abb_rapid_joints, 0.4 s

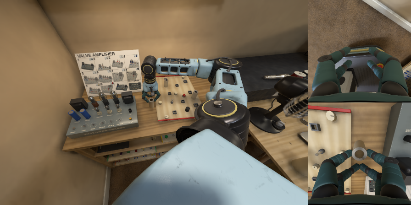R joints 62 79 -67 114 83 -88 -20, 411 -358 927, 0 0 -100, 60 80 0, 27, tips 18 -22 131, 19 21 131, -19 6 126, -19 -7 127. L joints -1 30 -87 42 -152 13 50, 50 316 418, -10 0 -99, 98 -17 -10, 40, tips 19 28 131, 19 -28 131, -19 -28 131, -19 27 131. Torso joints 703. Base. Head -47 50. Camera 103 -57 1398, 44 -47 -77, -73 -68 0
T_ROB_R: MoveAbsJ [61.5,79.5,-66.9,114.0,83.1,-87.5,-19.8], vmax, fine, tool0;
T_ROB_R: g_MoveTo 27.0;
T_ROB_R: Set_thumb [18.4,-21.8,130.6];
T_ROB_R: Set_index [18.6,21.4,131.0];
T_ROB_R: Set_middle [-18.6,6.0,126.4];
T_ROB_R: Set_ring [-18.6,-6.6,126.7];
T_ROB_L: MoveAbsJ [-0.8,30.2,-87.3,41.8,-151.7,13.4,50.1], vmax, fine, tool0;
T_ROB_L: g_MoveTo 40.2;
T_ROB_L: Set_thumb [18.6,28.1,131.3];
T_ROB_L: Set_index [18.6,-28.3,131.3];
T_ROB_L: Set_middle [-18.6,-27.6,131.4];
T_ROB_L: Set_ring [-18.6,27.5,131.4];
Set_torso [702.7];
Set_base [0.0,0.0,0.0];
Set_head [-47.1,50.1];

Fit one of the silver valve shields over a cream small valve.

T_ROB_R: MoveAbsJ [69.4,65.4,-63.5,109.2,84.3,-100.0,-32.9], vmax, fine, tool0;
T_ROB_R: g_MoveTo 12.5;
T_ROB_R: Set_thumb [18.4,-8.3,126.2];
T_ROB_R: Set_index [18.6,-0.5,122.8];
T_ROB_R: Set_middle [-18.6,1.0,123.9];
T_ROB_R: Set_ring [-18.6,-2.1,124.8];
T_ROB_L: MoveAbsJ [-0.7,30.2,-87.4,41.7,-151.5,13.4,50.0], vmax, fine, tool0;
T_ROB_L: g_MoveTo 40.1;
T_ROB_L: Set_thumb [18.6,28.2,131.3];
T_ROB_L: Set_index [18.6,-27.9,131.6];
T_ROB_L: Set_middle [-18.6,-28.1,131.6];
T_ROB_L: Set_ring [-18.6,28.0,131.7];
Set_base [-0.2,-0.1,0.0];
